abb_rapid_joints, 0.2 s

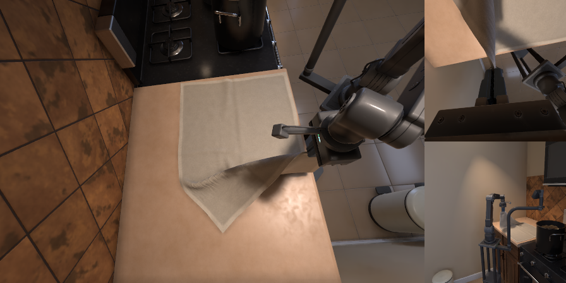R joints -4 8 90 -2 84 50, 391 -29 249, -3 -3 -100, -72 -70 5, 3. Camera 629 -67 704, -21 -33 -92, -66 74 -12
MoveAbsJ [-3.6,8.2,90.1,-1.7,83.6,49.7], vmax, fine, tool0;
g_MoveTo 2.6;

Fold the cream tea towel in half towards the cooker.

MoveAbsJ [1.4,2.8,91.0,-1.9,88.0,44.6], vmax, fine, tool0;
g_MoveTo 0.4;
